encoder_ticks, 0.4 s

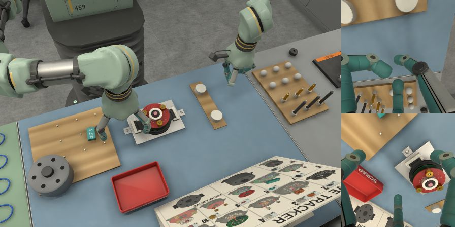R joints 94 16 -85 89 -127 119 103, 511 -36 105, 0 -1 -100, -33 94 -1, 116, tips 0 -66 147, 57 33 147, -57 33 147. L joints 98 63 -94 107 -123 113 -153, 459 358 79, 0 0 -100, -94 -34 -1, 9, tips 0 0 147, 16 -10 108, -16 -10 109. Torso joints 255. Base. Camera 845 -93 721, -44 27 -86, 40 91 8
3123,2236,1083,3063,609,3405,3224,116,0,-66,147,57,33,147,-57,33,147,3165,2762,981,3264,650,3329,312,9,0,0,147,16,-10,108,-16,-10,109,255,0,0,2048

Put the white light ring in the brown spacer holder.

3122,2075,1089,2976,602,3400,3196,117,0,-67,147,57,33,147,-57,33,147,3173,2760,981,3263,652,3338,308,10,0,-1,147,16,-10,109,-16,-10,109,249,0,0,2048
